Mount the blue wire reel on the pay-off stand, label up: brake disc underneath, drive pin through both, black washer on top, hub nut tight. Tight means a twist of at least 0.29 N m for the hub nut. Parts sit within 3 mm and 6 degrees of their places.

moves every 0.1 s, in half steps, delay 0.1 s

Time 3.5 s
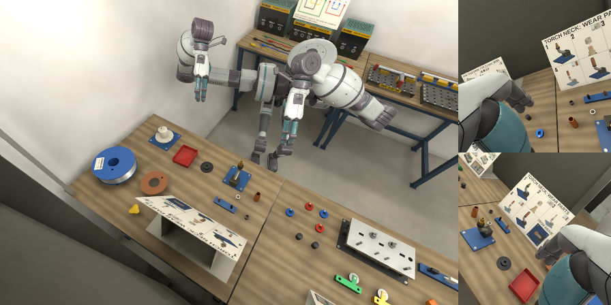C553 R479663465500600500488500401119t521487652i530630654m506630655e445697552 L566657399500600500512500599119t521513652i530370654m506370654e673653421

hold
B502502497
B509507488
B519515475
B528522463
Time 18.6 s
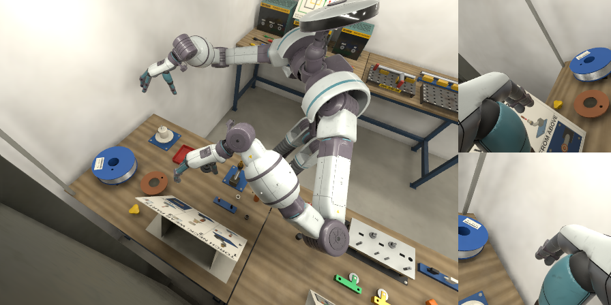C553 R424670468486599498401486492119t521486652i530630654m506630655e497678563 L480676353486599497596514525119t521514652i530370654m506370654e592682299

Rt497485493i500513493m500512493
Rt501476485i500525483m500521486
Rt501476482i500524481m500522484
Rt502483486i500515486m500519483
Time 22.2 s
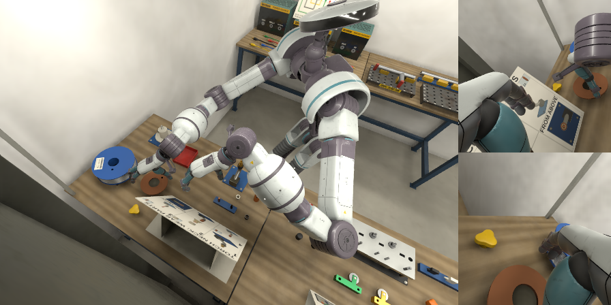C553 R420730376495600499401495487119t522474644i530643646m506643647e495694486 L486680348498600499596503529112t522508653i530376655m506376654e597679297

R503550505e508516507
R503562507
R502550504
R501538502
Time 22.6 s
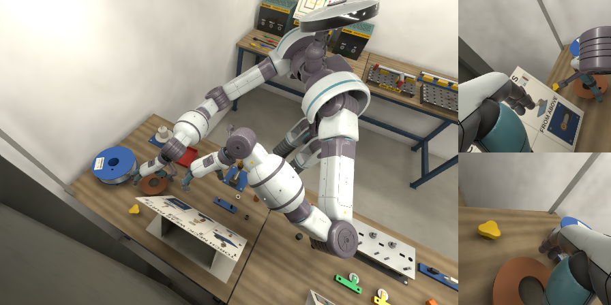C553 R421738377495600499401495487119t522474644i530643646m506643647e496696487 L486680348498600499596503529112t522508653i530376655m506376654e597679297

R500524500
hold
hold
R500500500
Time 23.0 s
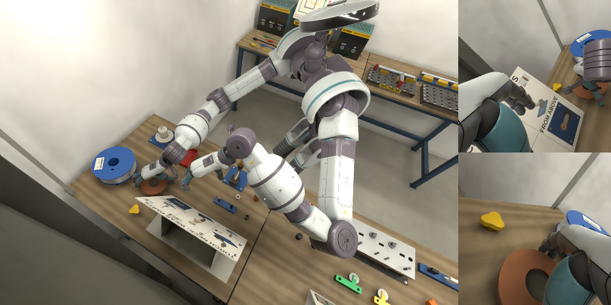C553 R421744377495600499401495487119t522474644i530643646m506643647e498699487 L486680348498600499596503529112t522508653i530376655m506376654e597679297

Rt500503502i500495503m500497502
Rt500507504i500492505m500494504
Rt500510506i500489506m500491506
Rt500509506i500489506m500489506
Rt500507504i500499500m500488504
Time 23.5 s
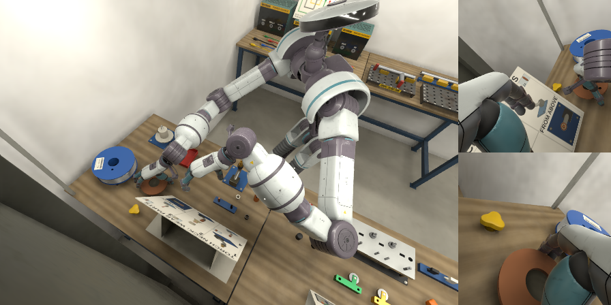C553 R421744377495600499401495487119t522479648i530636650m506637650e498699487 L486680348498600499596503529112t522508653i530376655m506376654e597679297

Rt500502500i500498500m500501499
Rt501509502i500495502m500503499
Ri500494503
Rt500506502i500492503m500499501
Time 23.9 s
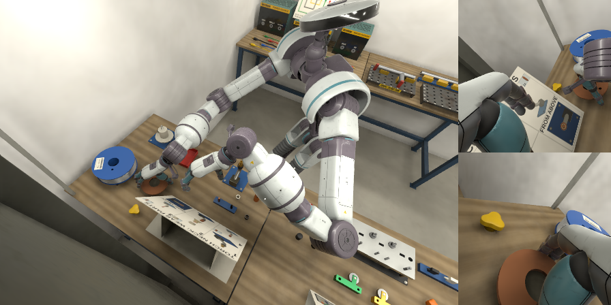C553 R421744377495600499401495487119t521482650i530635651m506632653e498699487 L486680348498600499596503529112t522508653i530376655m506376654e597679297

Rt500506502i500491503m500498501
Rt500506502i499490503m500498500
Rt501509502m500498500
R499494498
R499482498t501510503i500490503m500499500
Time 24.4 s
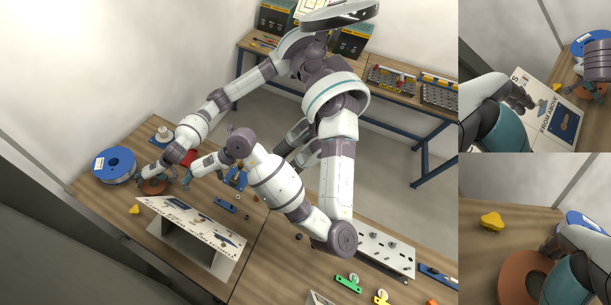C553 R421744377494600499401494487119t522484650i530634651m506631653e498699487 L486680348498600499596503529112t522508653i530376655m506376654e597679297

R499460498t500509502i500487504m500498500
R502442499e486476502
R502424499t500512502i499487504e481468502
R501410502e478464501
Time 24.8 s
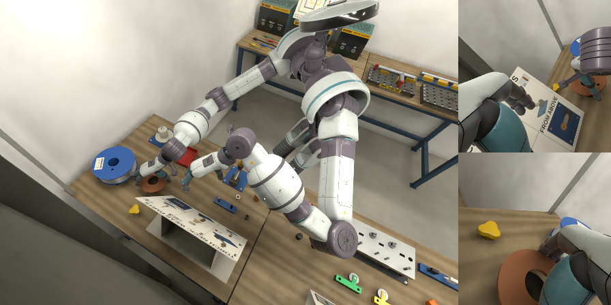C553 R421735377494600499401494487119t522486651i530635651m506630653e496696487 L486680348498600499596503529112t522508653i530376655m506376654e597679297

R499410512500492500500t499509502i499487504m500498501e477468517
R499428531502478499500
R498456547502470499500
R497480550499468498500
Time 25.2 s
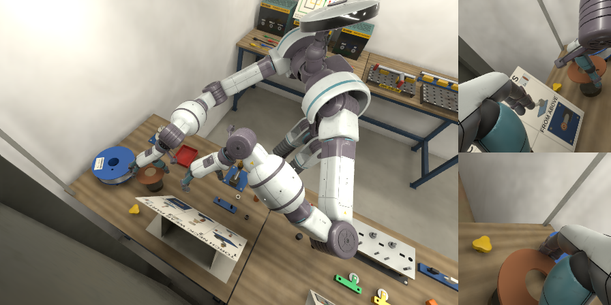C553 R421719381494600499403494478119t522487651i530636651m506631653e492690491 L486680348498600499596503529112t522508653i530376655m506376654e597679297

R497496537499476498500
hold
hold
hold
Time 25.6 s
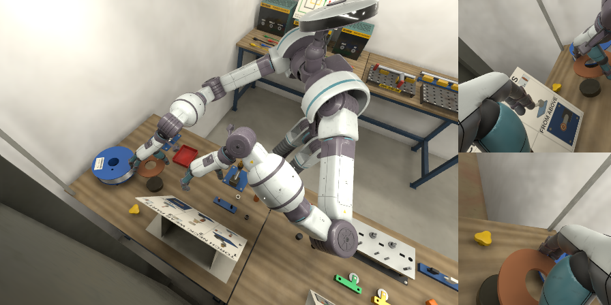C553 R420718387495600498407494465119t522486651i530636651m506631653e491690502 L486680349498600499596503529112t522508653i530376655m506376654e597679297

hold
R499486527499482498500
R496474553499464498500
R493476580500450500500e493486604
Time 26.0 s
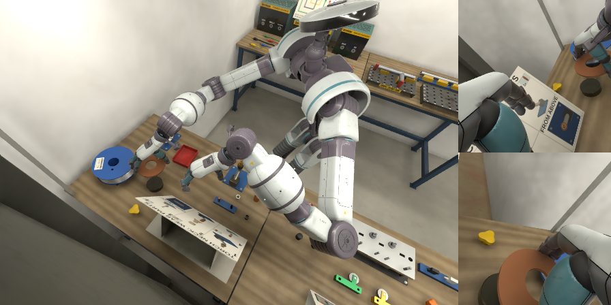C553 R420716389496600498410495458119t522486651i530636651m506631653e490690503 L486680348498600499596503529112t522508653i530376655m506376654e597679297

R497488588498444501500t499508502i499485505e499486611
R496494592499440498500
R496494590499438498500
R496496590499438498500
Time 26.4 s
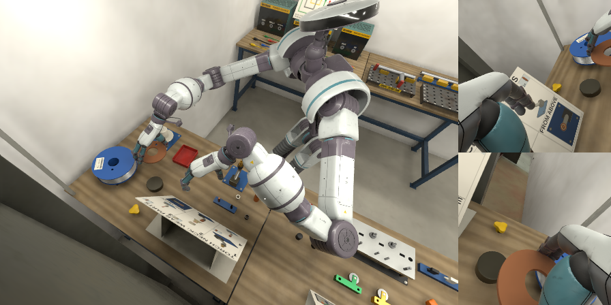C553 R420714406496600497433495426119t521485651i530635651m506630654e490687524 L486680348497600499596503529112t522508653i530376655m506376654e597679297

R495500593498440496500
R495500593498440496500
R494498591498438496500
R495498588499438498500
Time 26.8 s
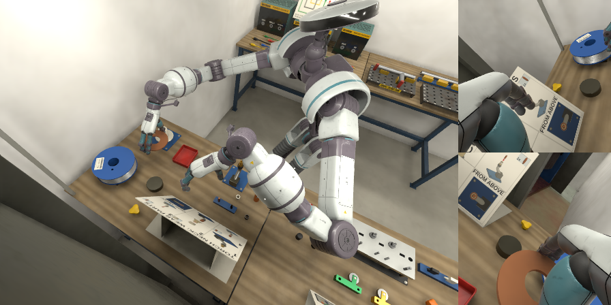C553 R419713424498600495469495405119t521484650i530634652m506630654e491685539 L486680348498600499596503529112t522508653i530376655m506376654e597679297

R495498588501440497500
R497502588501440497500
R497504588501440497500
R497510583501442497500
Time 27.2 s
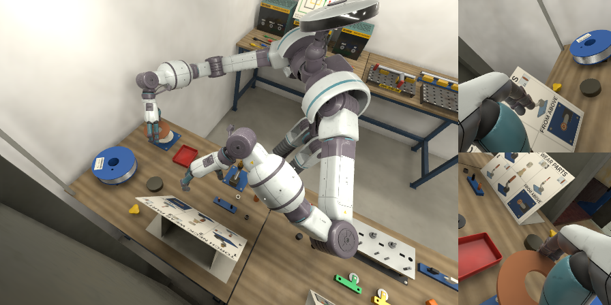C553 R418713442500600494511494401119t521484650i530634652m506630654e491682544 L486680348498600499596503529112t522508653i530376655m506376654e597679297

R495514575502448499500
R496524557502460499500
R498530538504474498500
R500524520504486498500
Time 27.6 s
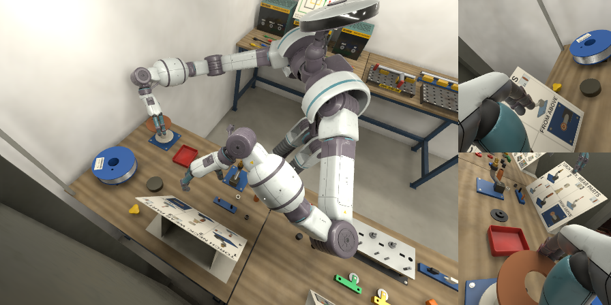C553 R417717455502600494542494410119t521484650i530634652m506630654e490679544 L486680348498600499596503529112t522508653i530376655m506376654e597679297

hold
hold
R500500500
hold
R502510499t501510502i499485504m501498500e500500504
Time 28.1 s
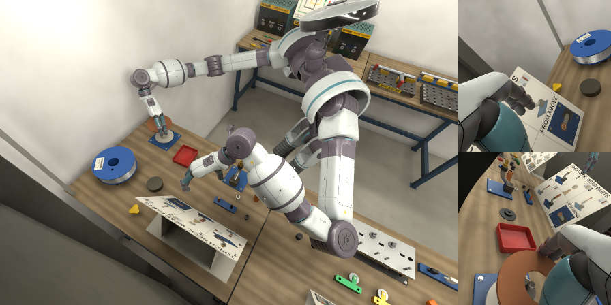C553 R417719457502600496546495411119t521484650i530634652m506630654e490679543 L486680348498600499596503529112t522508653i530376655m506376654e597679297

R505528497e504508505
R508544498e508518503
R508548498e512522501
R508550498e512522501
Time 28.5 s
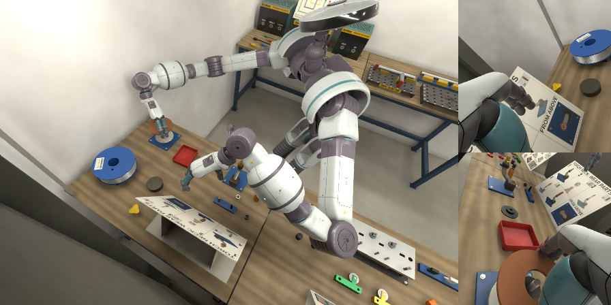C553 R418724456503600496546495411119t522486651i530634651m506630654e490681543 L486680348498600499596503529112t522508653i530376655m506376654e597679297

R506552499e511522499
R504552498t499507502e510520498
R504550498
R501540497
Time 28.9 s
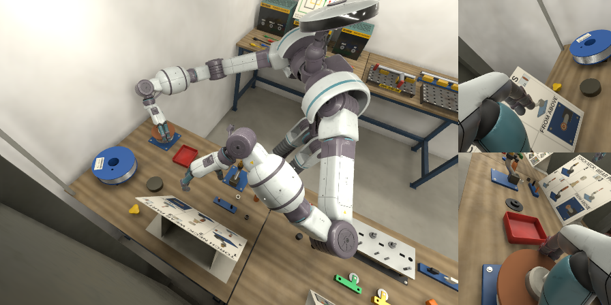C553 R419735456503600496546495411119t522486651i530635651m506631653e492685543 L486680348498600499596503529112t522508653i530376655m506376654e597679297

R499534498
R500528500t499516505i499486504m500492502
R500520500500502500500
Rt500518505m499494501
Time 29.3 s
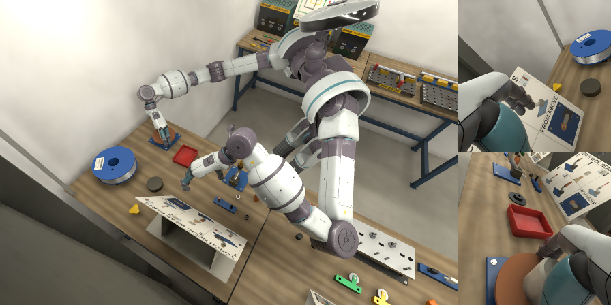C553 R419742456503600496546495411119t521481650i530631653m506629654e493688541 L487680348498600499596503529112t522508653i530376655m506376654e597679297

R498504501m500497501
hold
Rt501514504i499487504m500497500
Rt500504502i500496502m500499500
Rt500499500i500499500m500500499
R500504500t500499499i500499500m500501500
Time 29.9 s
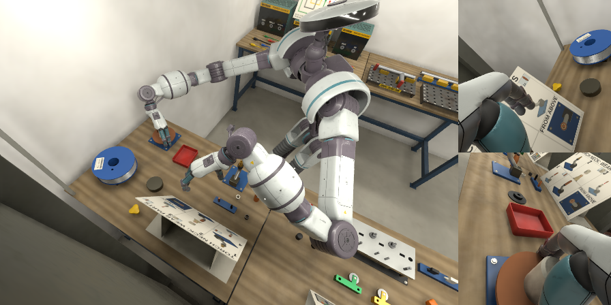C553 R419742456503600496545495411119t521481650i530633652m505628655e493688541 L486680348498600499596503529112t522508653i530376655m506376654e597679297

R501500502t500500499i500500499
R499484503t500499499i500501499m500501500
R498466501t501510504i500499500m500498500
R500442500t501522508i500492503m500495501
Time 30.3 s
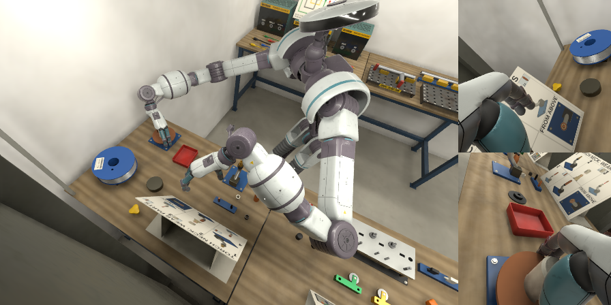C553 R419741456503600496545495411119t520477647i530633651m505630654e493688542 L486680348498600499596503529112t522508653i530376655m506376654e597679297

R503426501t501533509i499484505m500490501 L496500502t500497500i500501500m500502500
R503410503t501539506i499478505m500487501e488464517 L476506515503500501500t500494500i500504500m500505500
R498400501499502498500t501532502i499481504m501486500e484458514 L450510530507500501500t500491500i500508500m500509500
R481406491502520495500t501523499i500485503m500490500e484458503 L425518543510502502500t500490500i500510500m500510500
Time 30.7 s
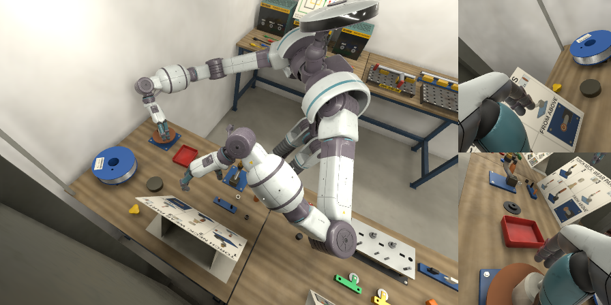C553 R420727456502600496545495411092t522508657i529619656m505621655e492683544 L485680349497600500596503529107t522505653i530378655m506378654e594680298

R461420478503538492500t499472496i501510498m500501499 L410522548510502502500t500495500i500509500m500505500
R449440471504550489500t499468496i501509497m500501499 L404524554511502504500t499494500i500503500m500505500
R444462471504556489500t499475496i500506496m500498499 L404526555512502503500t500499500i500498500m500501500
R445484472502558490500t500498497i500495498m500495500 L403526552513502505500t500491500i500503500m500503500
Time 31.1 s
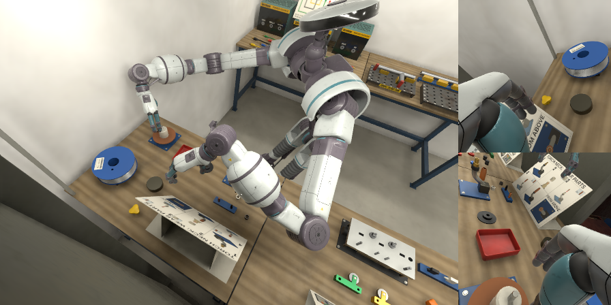C553 R413710453506600497524495403092t521504656i530616656m506616655e488675543 L468684359496600507596501528089t522497653i530389655m506386654e577689307

R446490470500558491500t500507499i500497499m500495500 L400524546511502506500t500499500i500500499m500501500
R446498470499558489500t500504500i500496500 L397528539511502506500t500499500i500503500m500502500
R447500472498558490500t500505500i500497500e495494489 L393532530511502504500
R445504472498558490500t500512501i500490501m500496500e497496493 L390536516511500504500
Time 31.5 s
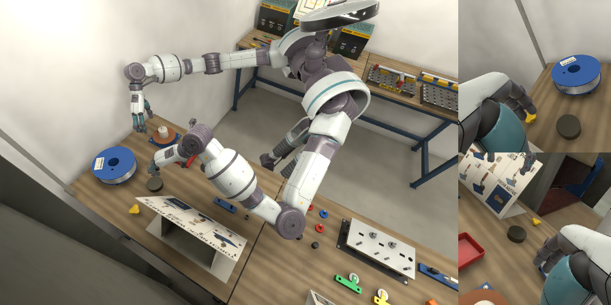C553 R403707446513599495484497401088t522503653i530613654m506610654e486674538 L447689368495599515596501527084t521493653i530389654m506389654e562695318

R448506473496556491500t500501500i500498500m500499500e496498491 L392538504511500506500i500501500
R447508472496556491500t499500500 L394540499511500506500
R446508474495558494500t500496499 L393538492510500507500
R448510473493558494500i500502500m500501500 L396540489509500505500
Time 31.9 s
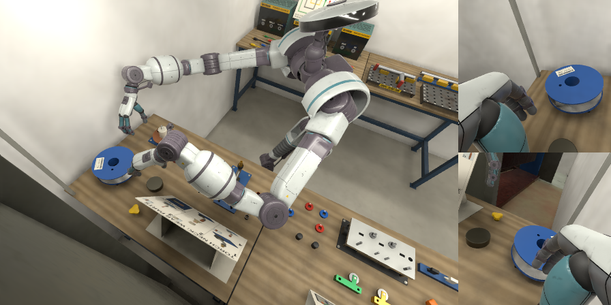C553 R392708441518597487447498415080t521508654i530608655m506609654e485672535 L425697371494597523597500526083t521493653i530390655m506390654e549697328

R449518475493558494500 L397544486509500505500
R448518473493558494500 L397542486509500505500
R448520473491558495500 L395546487509500505500
R450526473489558496500 L396550491509500505500
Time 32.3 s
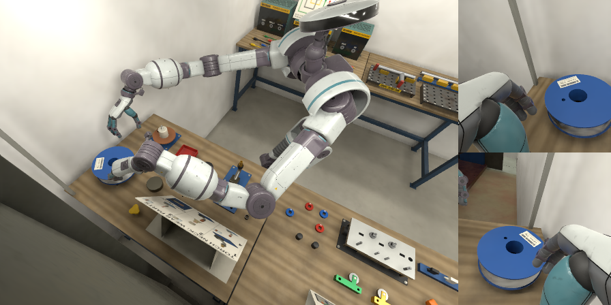C553 R382710435516596475418499443082t522506653i530610654m506609654e484673531 L404705369493595530597499525083t521494653i530391655m506390654e538696338

R452534472490556498500 L401550500509500505500
R456542476490552498500e500512467 L410552506507500506500
R463544477493548499500 L421552510507500506500
R470540483494540501500 L438546509
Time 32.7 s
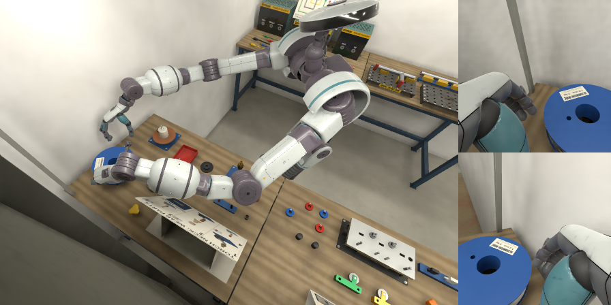C553 R371715429508593463402500478083t522506653i530610654m506609654e484675524 L384715369493593536597499523083t522494653i530390655m506390654e525691350

R477534484495530503500 L452536507504498505500
R488522492498518501500 L474522501
R497510497
R502504499501502502500
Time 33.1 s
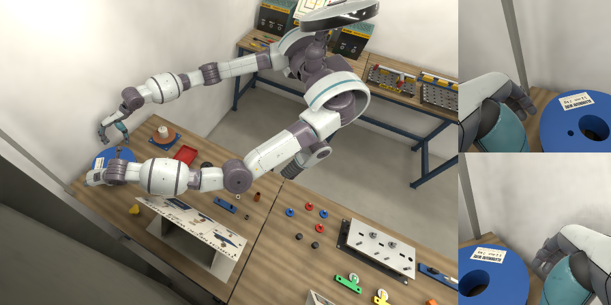C553 R366722426501591459400501500083t522506653i530610654m506609654e485677518 L374722371491591540597499523083t522494653i530390655m506390654e517686358

hold
hold
hold
hold
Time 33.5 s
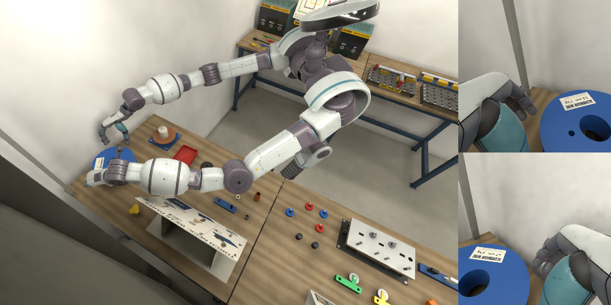C553 R366722426500591459400500501083t522506653i530610654m506609654e485678518 L374722371490591539597500524083t522494653i530390655m506390654e518687358

R500500500 Le499494494
Le500484480
L499498498e501474469
Le501470464
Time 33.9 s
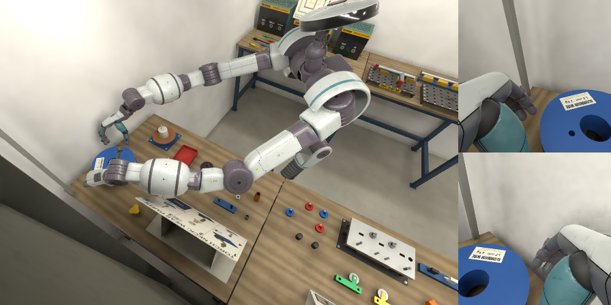C553 R366722426500591459400500501083t522506653i530610654m506609654e485678518 L374722371490591539597500524083t522494653i530390655m506390654e518685356

Le501468464
Le501466469
L500498500e500464471
Le500462471
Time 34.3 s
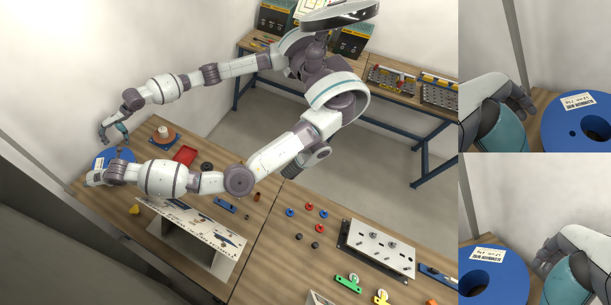C553 R366722426500591459400500501083t522506653i530610654m506609654e485678518 L374722370490592539597500524083t522494653i530390655m506390654e519679350

Le499462474
Le498462477
Le497460479
Le496460482
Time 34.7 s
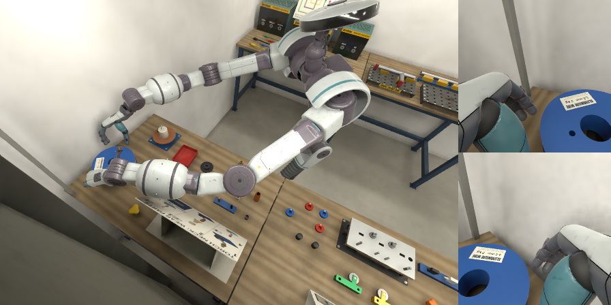C553 R366722426500591459400500501083t522506653i530610654m506609654e485678518 L374722371490592539597500524083t522494653i530390655m506390654e519671344

Le495460485
Le494458487
Le493458490
Le494458492
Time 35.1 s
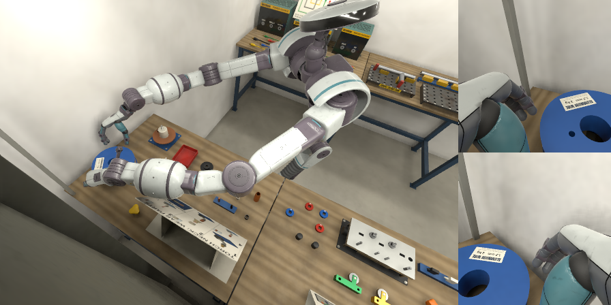C553 R366722426500591459400500501083t522506653i530610654m506609654e485678518 L374722371490591539597500524083t522494653i530390655m506390654e518663341

Le493458494
Le494462496
hold
hold
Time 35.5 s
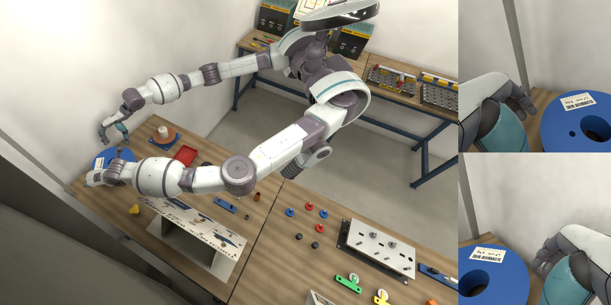C553 R366722426500591459400500501083t522506653i530610654m506609654e485678518 L374722370490591539597500524083t522494653i530390655m506390654e517655340

hold
Re496492506
Re491476513
Re488464517
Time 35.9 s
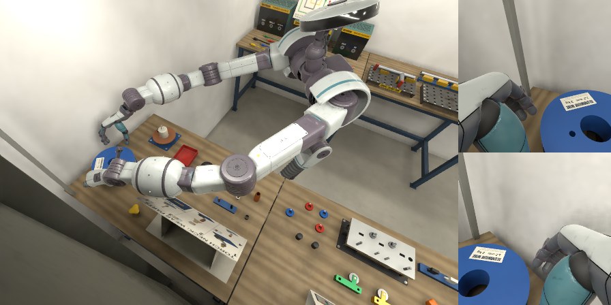C553 R366722426500591459400500501083t522506653i530610654m506609654e485677519 L374722370490591539597500524083t522494653i530390655m506390654e516654340

Re487460515
Re487460515
Re488460512
Re489462510
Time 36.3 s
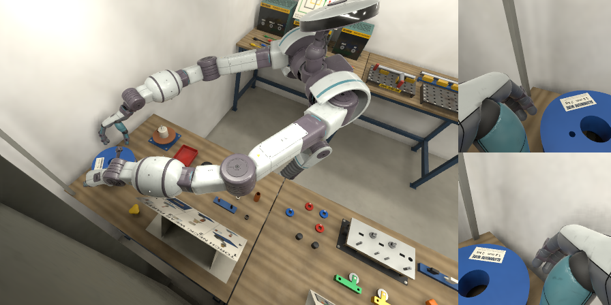C553 R366722426499591459400500501083t522506653i530610654m506609654e482668522 L374722370490591539597500524083t522494653i530390655m506390654e516654340

hold
hold
hold
hold
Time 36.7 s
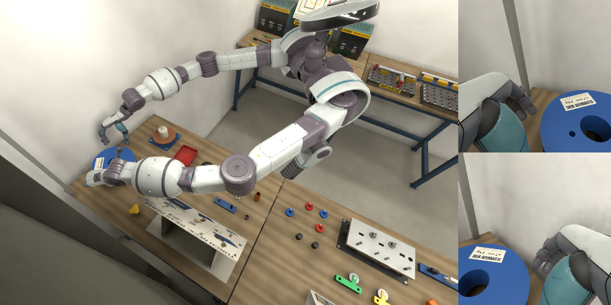C553 R366722426500591459400500501083t522506653i530610654m506609654e481665523 L374722370490591539597500524083t522494653i530390655m506390654e516654340

hold
hold
R503524501 L498524501
R506548499t500499500m500501500 L496546502t500502500i500498500m500499500
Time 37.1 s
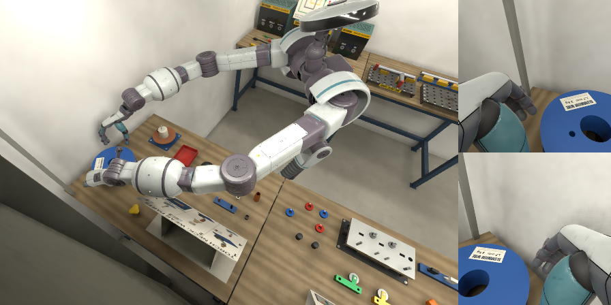C553 R366722426499591459400500501083t522506653i530610654m506609654e481665523 L374722370490591539597500524083t522494653i530390655m506390654e516654340

R505564497t500498500i500502500m500502500 L497564503
R500556496t500499500i500501500m500501500e503520488 L495556504e492526521
R499542489t500496500i500504500m500504500e502510481 L495544509t500504500i500496500m500496500e492516521
R504534480e502512475 L498534519i500497500e490514520
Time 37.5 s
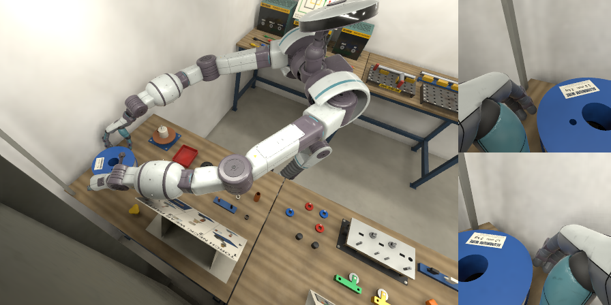C553 R367734425500591459400500501085t521505653i530611655m506611654e482670521 L373733371490591540597500523086t521495653i530389655m506389654e515660344

R504522471e500510471 L497518526
R503510468 L495506531
R501502460t501500501 L494502538
R504502452t504501501 L491504548t506499501
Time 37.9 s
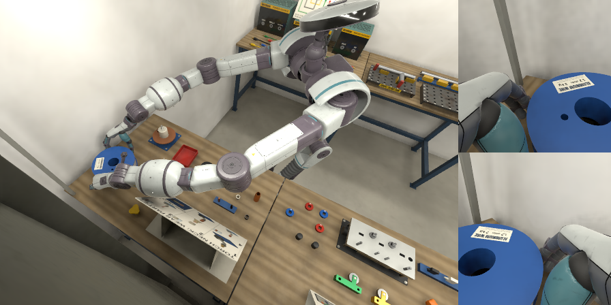C553 R367737421499591459400500502095t515500652i527617654m506614654e482671515 L372736375490592539597500524095t514500652i527384654m506385654e514662347

R504502443t508502502i503497501 L490504555t509498501i503502500
R506502438t513505502i504495501 L488504561t514497502i504504501
R506502442t514507503i506493502m500499500 L489506558t514495502m500501500
R509502447t516514503i507488502m500496500 L489504553t515490503i506509502m500503500
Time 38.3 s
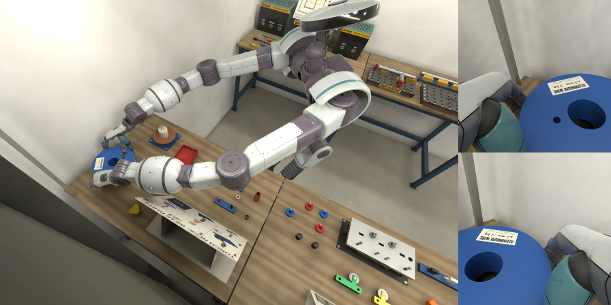C553 R367737418499592461400501503101t504496650i522621653m505614654e482671511 L372736378490592538597500525099t505502650i522380653m505385654e512661349

R510496449t517522504i508482503m501493500 L490498551t516484504i507513503m500505500
R510488449t517529504i507478503m501491500 L492490550t517482504i507514503m501506500
R509472452t518526504i508478503m501494500 L494474549t518484504m501504500
R511454453t518521504i508480503m501498500 L494456549i508515503e495476503
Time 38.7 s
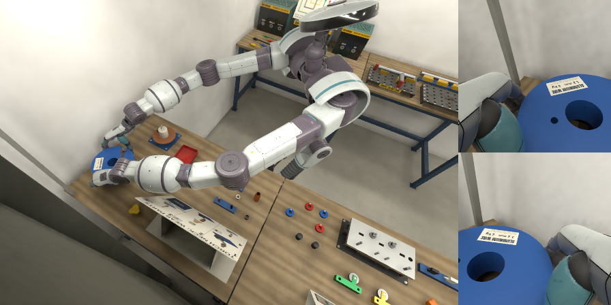C553 R366737418500592461400501504096t502500650i521623652m505609654e482671511 L371736378490592537597499526095t502498651i521377653m505389654e512661348

R515430456t519517504i508481503m501499500 L496434548t519488503e495466498
R517418457t519515503 L501422550t519488503e495464498
R522436457 L506442550
Lm501501500
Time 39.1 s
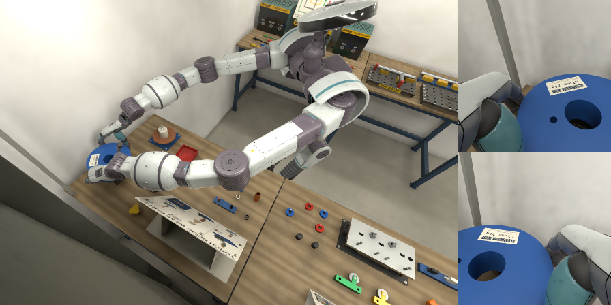C553 R365727417499592461400501505096t501501650i521625652m505611654e481667513 L370726378489592537596500527094t501497650i521376652m505389654e513655345

Ri508480504 L500492547504508500500t520491504i508515503m501500500
Rt519512504i508482504m501499500 Lt520493504i508514503
Rt519510504i508483503 Lt520494504
Rt519509504i508484503m501499500 Lt520493503
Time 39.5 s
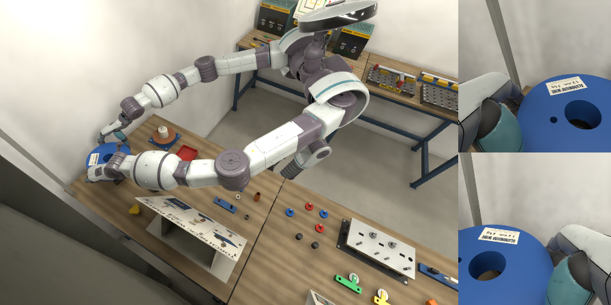C553 R365727417499592461400501505096t502501650i521625652m504611654e481667514 L370726378490592537596500526094t501497651i521376652m505389654e513654345

R528470465495494503500i509483503 L510476555505510502500t520488503i509517503m501502500
R541462479495502503500t519512504i509482504e498490529 L518466567505516502500t520485503i508519503
R555452494495508503500t519513504i509481504m502498500 L524456581503524503500t520487503i508518503
R569442506495514503500t520514504 L532448593503530501500t520490503i508517503
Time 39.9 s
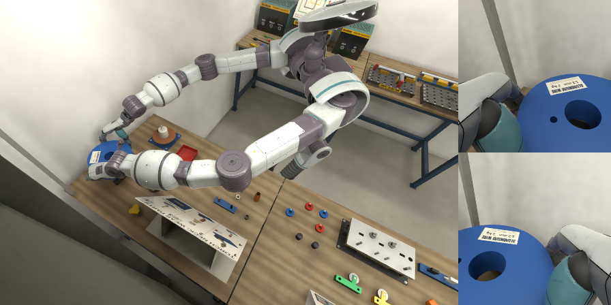C553 R369725420497592461400501509096t501501650i521625652m504611654e481666518 L372723380491592538597500523094t501496651i521375652m505389654e513653344

R579436514496518502500t520515504i508480504 L542444604504534500500t519493503i509515503m501501500
R590434522496522502500m501497500e511488576 L548440612504538500500t519496503i509514503m501500500
R596436526496524502500t520516504e512488574 L553444619506542499500t519498503i509513503m501499500
R597444532496528500500i508479503e516490568 L557452623506546499500t520500503
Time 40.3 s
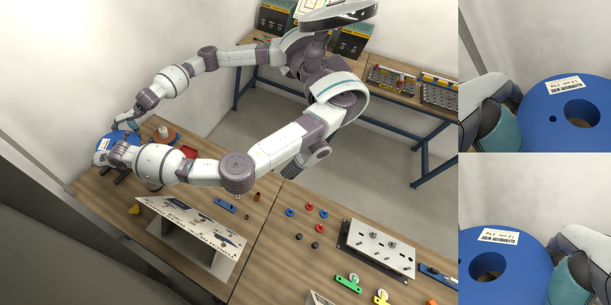C553 R382716431489592463404500528096t500501650i521625652m505611654e483664536 L379715392498592538600500505095t502495650i521374651m504388654e516651340

R597456534496528500500e518496558 L562466628506548499500t520500503i509512503
R596468537496530502500e519500551 L563474632504548500500t519501503m502500500
R598476536496530502500e517506541 L567482634504548498500t518498503i510514504
R597482534497532499500e515508533 L569488635504550498500t518494503i510516504m502502500
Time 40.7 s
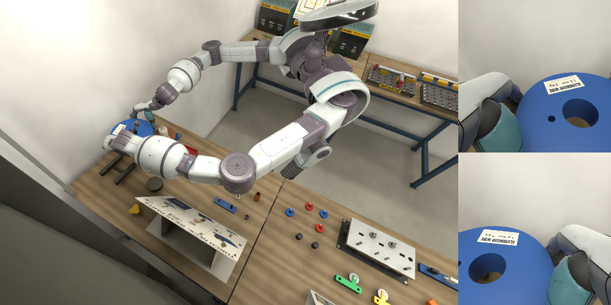C553 R401711445479592466414499551096t498502650i521625652m504611654e487664552 L389710409508592538598500480099t503498650i519372651m504386654e516651339

R594480531497530499500e512508525 L571488635505550497500t518490504i510519505m502504501
R587480530497530499500t522514505i509480504e511508519 L572488636506548499500t519487504i510521505m502505501
R574482527498526501500e509508514 L571492630506546499500
R560482521496522502500e506506508 L567492621505542497500t519483504i510523505m502506500
